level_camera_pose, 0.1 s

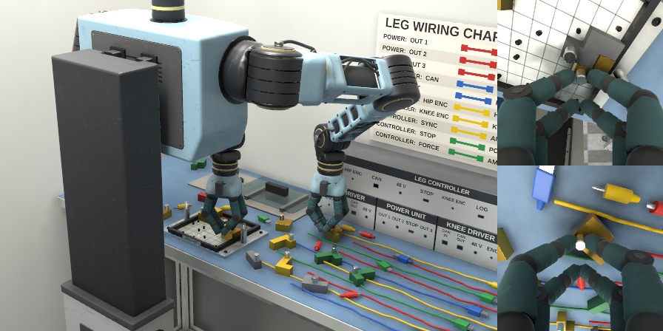R 194 751 1526, -2 100 -5, 92 0 -39, 5, tips 19 -10 130, 19 11 131, -19 4 130, -19 -5 130. L -53 743 1492, -2 100 -10, 96 0 -29, 12, tips 19 15 130, 19 -13 130, -19 -8 130, -19 8 130. Base. Camera 787, 0 37 93, 100 -1 0
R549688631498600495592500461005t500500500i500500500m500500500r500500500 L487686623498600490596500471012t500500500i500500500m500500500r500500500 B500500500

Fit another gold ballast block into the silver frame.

R549687631498600495592500460000t500522488i500467479m500471479r500529479 L487685623498600491596500471016t500502500i500497500m500495500r500505500
